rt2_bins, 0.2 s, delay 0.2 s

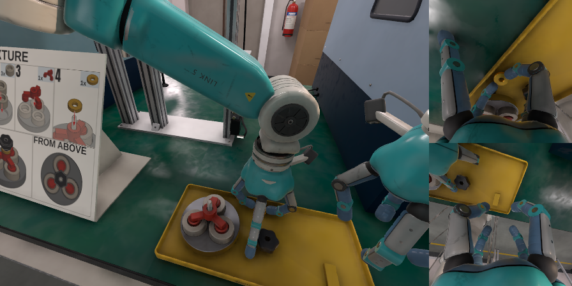R 307 -142 125, 0 1 -100, -56 -83 0, 52, tips 0 -33 123, 32 0 123, 0 33 123, -33 0 124. L 392 -25 10, -2 0 -100, -17 -99 0, 20, tips 0 18 110, 88 0 115, 0 -16 110, -88 0 116. Base. Head 12 36. Camera 162 17 328, 79 16 -59, 20 -98 0

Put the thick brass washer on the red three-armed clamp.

0 128 128 128 128 128 128 150 128 128 128 128 128 128 128 128 128 128 128 128 128 129 149 128 128 128 245 128 128 128 126 128 130 128 128 128 129 128 129 128 128 128 128 128
